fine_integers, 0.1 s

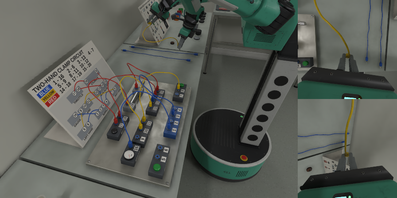R 669 -68 232, 66 -16 -73, 74 29 60, 12. L 446 77 165, 27 -5 -96, -16 -99 1, 12. Base. Camera 292 1164 684, 23 -73 -65, -95 -30 -1
66899,-6813,23203,15011,19123,3900,1187,44590,7664,16545,30731,-2444,4367,1187,0,0,0

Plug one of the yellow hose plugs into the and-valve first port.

65591,-7570,23831,16784,18224,4576,0,46015,8331,17955,30597,-2578,5071,0,8,-8,-1
